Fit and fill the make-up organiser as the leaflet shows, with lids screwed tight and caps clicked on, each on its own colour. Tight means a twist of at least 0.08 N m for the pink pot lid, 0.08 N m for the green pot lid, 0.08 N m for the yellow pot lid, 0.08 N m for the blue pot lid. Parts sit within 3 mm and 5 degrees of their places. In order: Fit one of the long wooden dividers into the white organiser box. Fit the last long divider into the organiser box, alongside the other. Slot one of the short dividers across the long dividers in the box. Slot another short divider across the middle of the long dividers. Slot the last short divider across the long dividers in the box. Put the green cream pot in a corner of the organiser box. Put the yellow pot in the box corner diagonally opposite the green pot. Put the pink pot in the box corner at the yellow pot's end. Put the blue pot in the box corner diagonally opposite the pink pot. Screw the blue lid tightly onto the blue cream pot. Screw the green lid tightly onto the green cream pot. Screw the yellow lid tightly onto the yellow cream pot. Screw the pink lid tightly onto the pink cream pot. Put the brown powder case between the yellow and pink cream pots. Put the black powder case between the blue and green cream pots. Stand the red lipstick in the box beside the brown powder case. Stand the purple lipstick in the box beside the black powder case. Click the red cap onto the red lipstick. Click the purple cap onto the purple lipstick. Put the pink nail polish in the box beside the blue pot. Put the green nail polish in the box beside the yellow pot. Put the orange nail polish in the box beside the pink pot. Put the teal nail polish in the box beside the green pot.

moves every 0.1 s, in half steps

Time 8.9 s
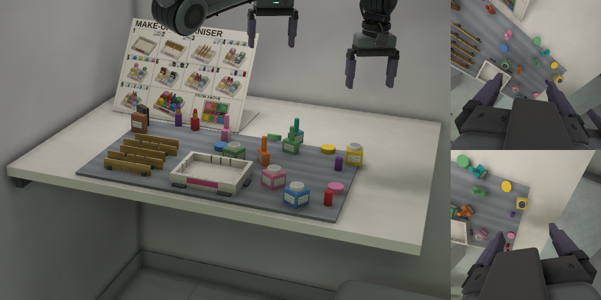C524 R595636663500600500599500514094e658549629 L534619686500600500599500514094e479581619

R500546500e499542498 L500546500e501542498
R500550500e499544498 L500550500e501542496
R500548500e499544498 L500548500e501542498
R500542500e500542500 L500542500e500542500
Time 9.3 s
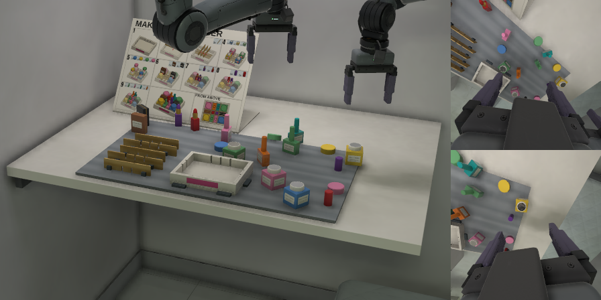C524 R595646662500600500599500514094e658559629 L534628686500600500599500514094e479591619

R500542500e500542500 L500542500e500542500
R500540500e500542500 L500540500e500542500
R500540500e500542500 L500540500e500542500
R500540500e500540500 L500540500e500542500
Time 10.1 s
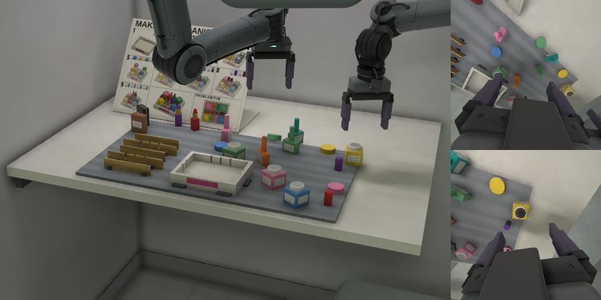C524 R595664662500600500599500514094e658576629 L534646686500600500599500514094e479609619

R501502502
hold
L500502500
hold
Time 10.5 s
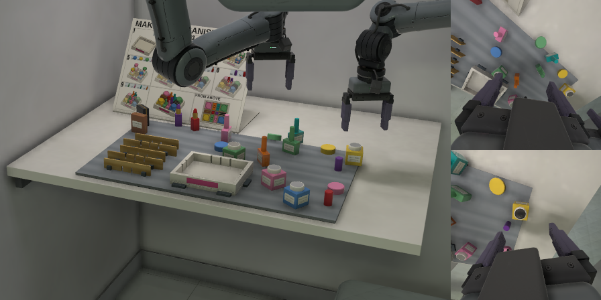C524 R595664663500600500599500514094e658577629 L534646686500600500599500514094e479609619

hold
L496502493
L490506480500498500500
L480510464500496500500
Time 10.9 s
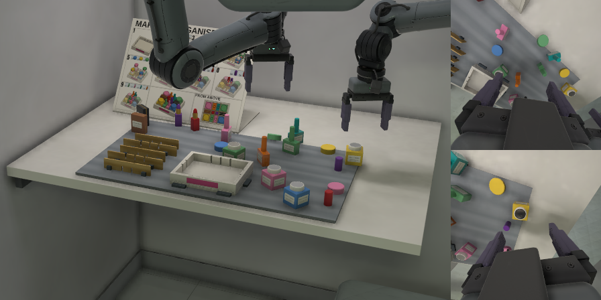C524 R595664663500600500599500514094e658577629 L533647684500600500599500515094e477610618

L472514449500494500500
L465516439500494500500
L461518432500494500500
L460520428500494500500
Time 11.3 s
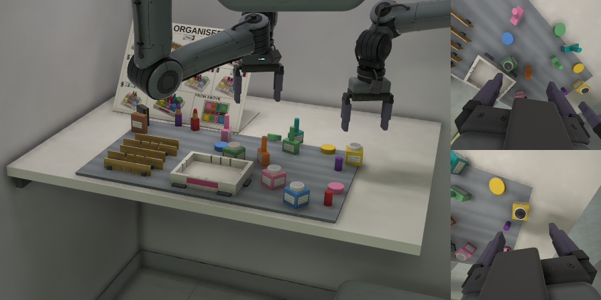C524 R595664663500600500599500514094e658577629 L526650671500600500598500519094e466613609

L460520428498492501500
L460518428498492501500
L461518430500494500500
L463520429500492500500e440494454
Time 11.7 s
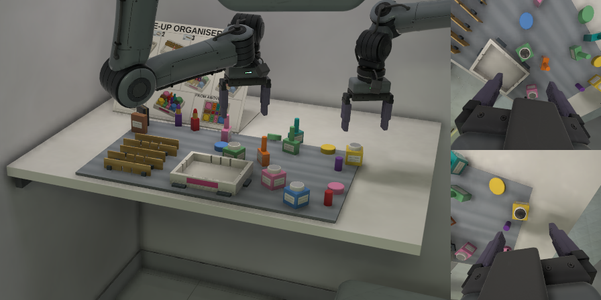C524 R595664663500600500599500514094e658577629 L516654653500600500597500525094e453614597

L462520427498492501500
L463518429500494500500
L463518429500494500500
L463518429500492500500
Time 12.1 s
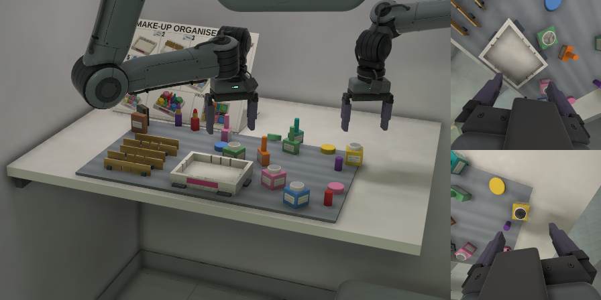C524 R595664663500600500599500514094e658577629 L508658639500600500595499530094e441611586

L463518429500492500500
L467516438498494501500
L474514449498496501500
L483510465500496500500
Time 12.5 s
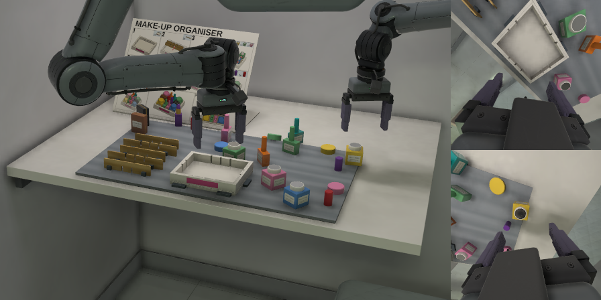C524 R595664663500600500599500514094e658577629 L501662625500600500594500535094e431606576

R500500500 L488506478
L493504489
hold
hold
hold
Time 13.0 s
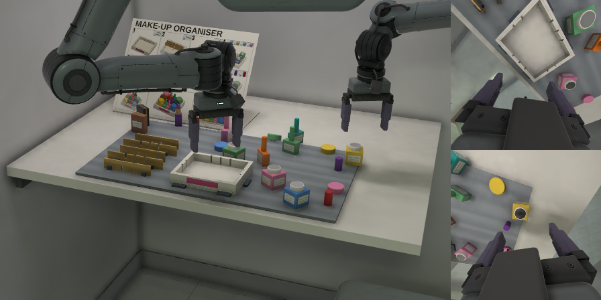C524 R595664662500600500599500514094e658577629 L500662623500600500593500536094e429604574

L493500506500496500460
L486502510500492500460
L475504517500486500460
L465506524500480500500
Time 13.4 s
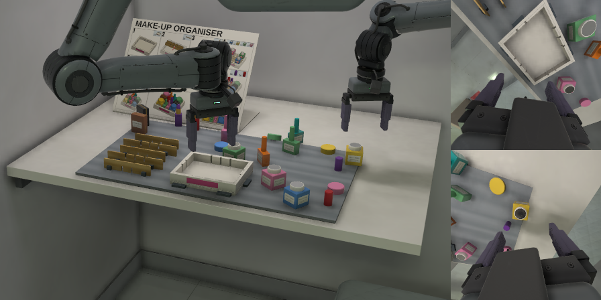C524 R595664663500600500599500514094e658577629 L497663625501600500591500541082e430604571

L456508528501474502468
L452510531501472502500
L449510534500472500500
L449510534500472500500
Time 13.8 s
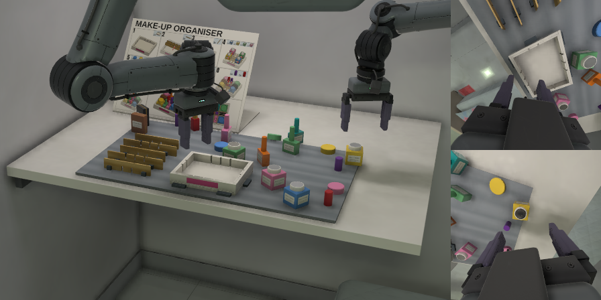C524 R594664663500600500599500514094e658577629 L486665632501600500581500559050e437606564

L449510532501472502500e530510494
L449508532501472502500
L449508534501472502500
L451508534500472500500
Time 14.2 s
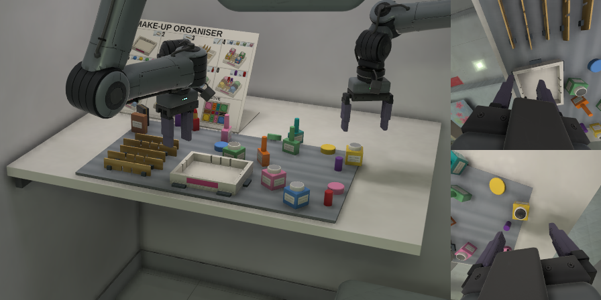C524 R595664663500600500599500514094e658577629 L476666638500600500568500573050e445608563

L450508532500470500500
L449508532501470502500
L449508532501472502500
L451508534501474502500
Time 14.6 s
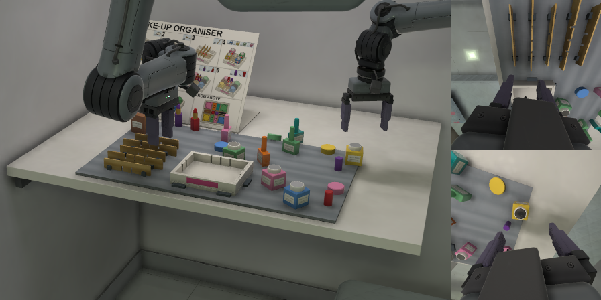C524 R595664662500600500599500514094e658577629 L464668646500600500548500588050e451611566

L458508528500476500500
L465506524500480500500
L477504514500486500500
L486502508501492502500
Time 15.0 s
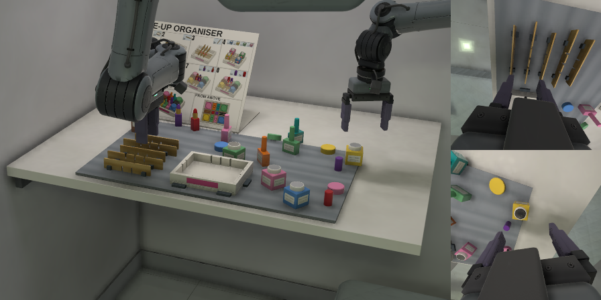C524 R595664663500600500599500514094e658577629 L457670651501600500535500594050e455612570

L493502504
hold
hold
hold
L496504501500500500468
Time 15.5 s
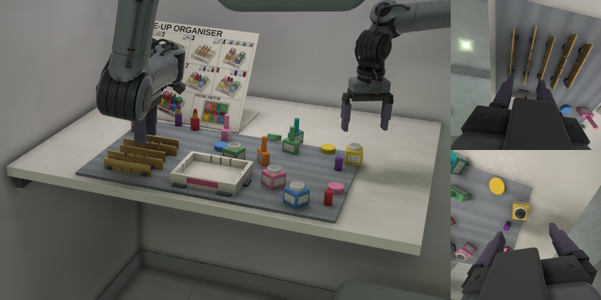C524 R595664662500600500599500514094e658577629 L455670651500600500533500594050e455613571

L491510504
L486518508
L480526510
L476530511502498499500
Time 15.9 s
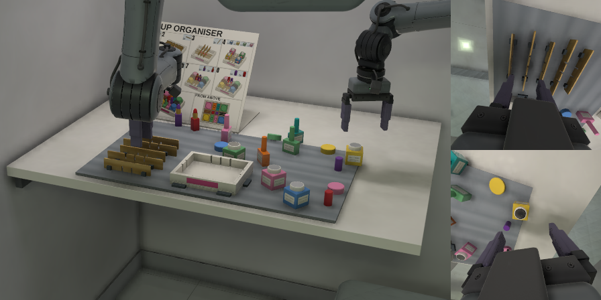C524 R595664663500600500599500514094e658577629 L452674653500600500533500594041e462614573

L476534511
L480538510
L484542508
L493538504
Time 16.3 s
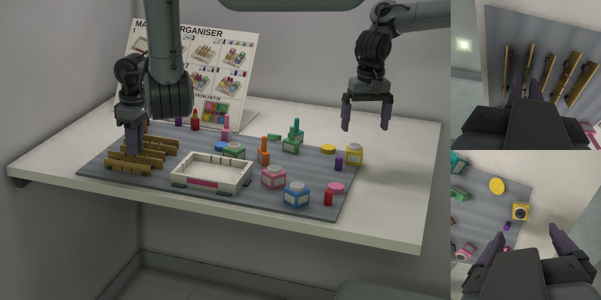C524 R595664663500600500599500514094e658577629 L448682655501600500532499595018e478614579

L500530500
L499520498
L499514498
hold
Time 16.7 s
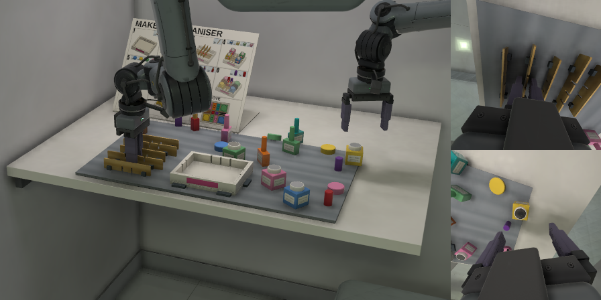C524 R595664662500600500599500514094e658577629 L448687655501600501532499595018e484614582

hold
hold
hold
L500500500500500500482
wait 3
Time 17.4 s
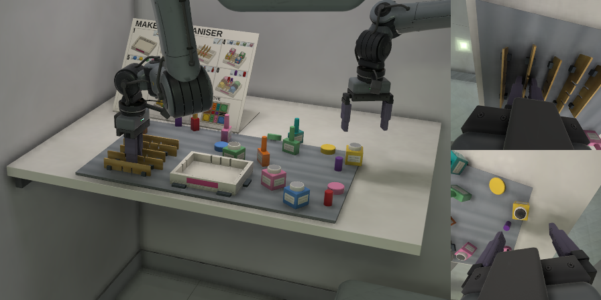C524 R595664662500600500599500514094e658577629 L448687655500600501532499595015e485614582

hold
hold
hold
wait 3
L500490500
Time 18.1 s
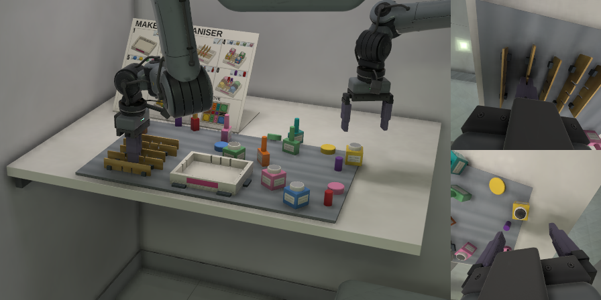C524 R595664663500600500599500514094e658577629 L448687655500600501532499595002e485614582

L500478500
L498460501
L502446499
L519446493
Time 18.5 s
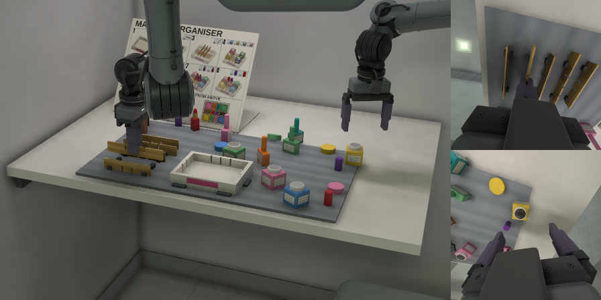C524 R595664663500600500599500514094e658577629 L448679655500600501532499595002e473615577

L539456483
L559476474
L571492471
L575500472
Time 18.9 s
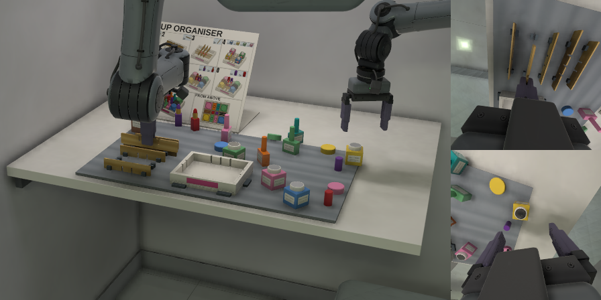C524 R595664662500600500599500514094e658577629 L460673650500600501532499595002e460613570

L574500474
L571498473
L573498472e474494488
L573500472
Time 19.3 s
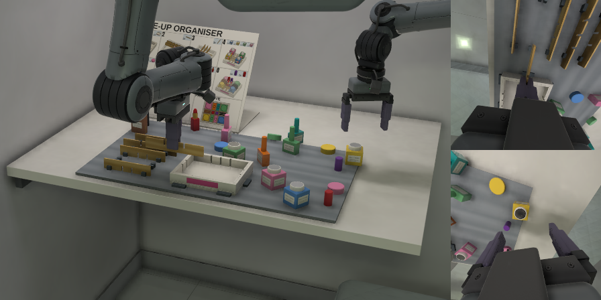C524 R595664663500600500599500514094e658577629 L476673644500600501532499595002e454612567

L573500472
L574500474
L570502475
L556510479
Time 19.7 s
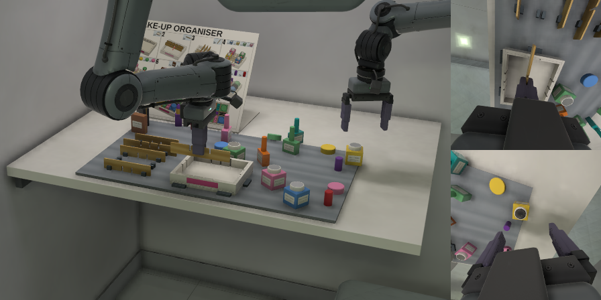C524 R595664663500600500599500514094e658577629 L492674638500600501532499595002e448611571

L539518483
L523520492
L508518498
L498510501
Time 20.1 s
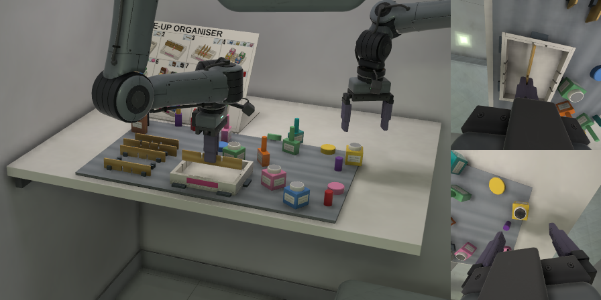C524 R595664662500600500599500514094e658577629 L497678636500600500532499595002e456612568

hold
hold
hold
L500502500
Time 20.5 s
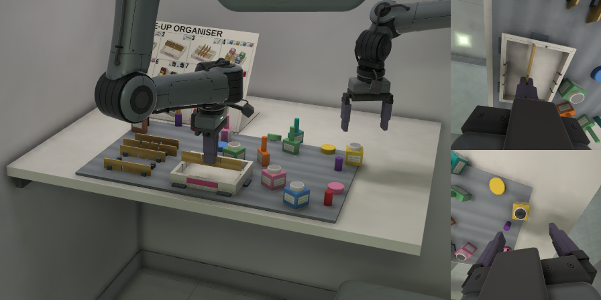C524 R595664663500600500599500514094e658577629 L497678636500600501532499595002e456612567

L498504501
L498506501
L496508499498502501500
L498506499
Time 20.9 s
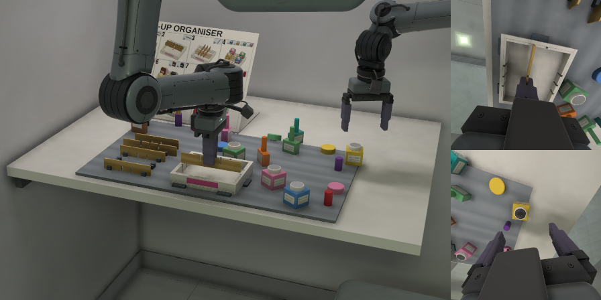C524 R595664662500600500599500514094e658577629 L496679636500600500533500594002e459612566

hold
hold
hold
L498502501
L498504501
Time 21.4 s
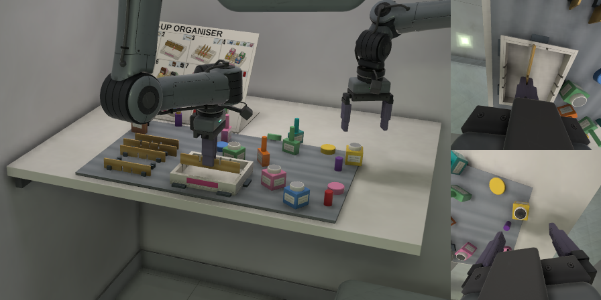C524 R595664663500600500599500514094e658577629 L496680636500600500533500594002e459612565

L500506500
L502508499
L500510500
L500512500
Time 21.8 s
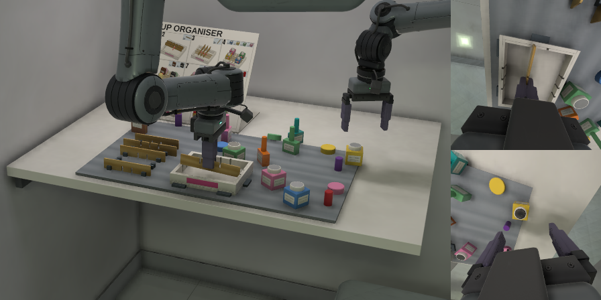C524 R595664662500600500599500514094e658577629 L496681636500600500533500594003e462612564

L500512500
L499512498
L499512498
L500500500500500500500
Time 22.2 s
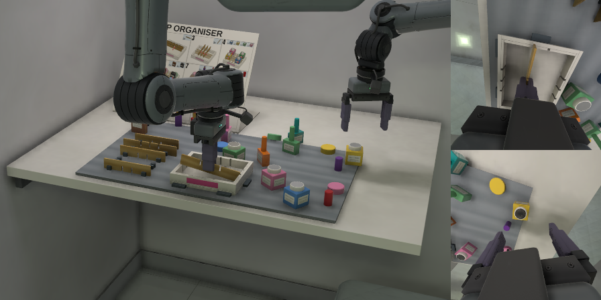C524 R595664663500600500599500514094e658577629 L496683636500600500533500594003e466611562

hold
hold
hold
hold
hold
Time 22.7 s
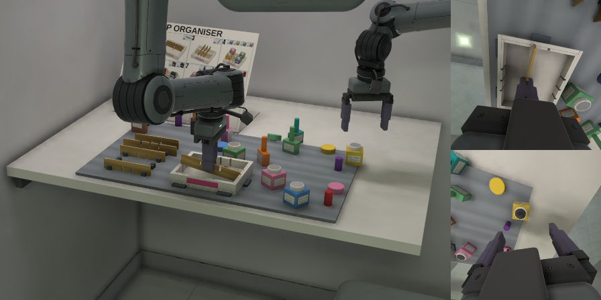C524 R595664663500600500599500514094e658577629 L496683636500600500533500594002e465611562

L498500501499500498500
L500498500
L500496500499500496500
L500496500498500494500
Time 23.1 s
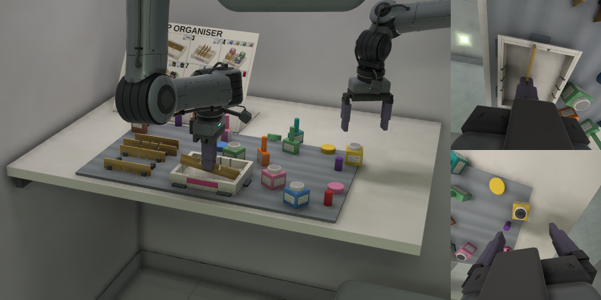C524 R594664663500600500599500514094e658577629 L496682636502600499533500594002e467611561

L501494498498500492500
L501494498498500492500
L500494500498498494500
L500496500498500494500
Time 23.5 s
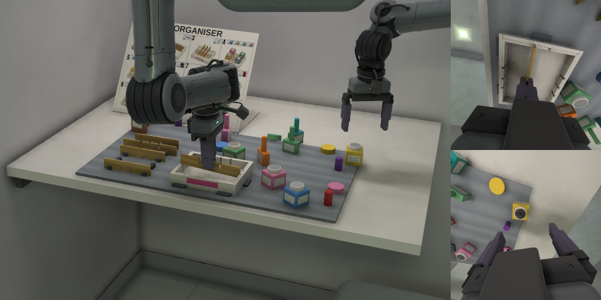C524 R595664662500600500599500514094e658577629 L496681636508600498532500595002e472610558

L500496500499500496500
hold
hold
L500500500499500498500
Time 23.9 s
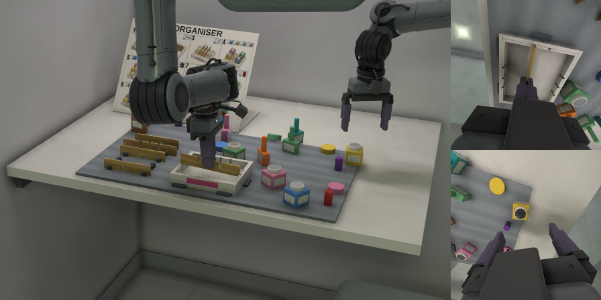C524 R595664663500600500599500514094e658577629 L496681636509600498532499595002e473610557

hold
hold
L502500501
hold
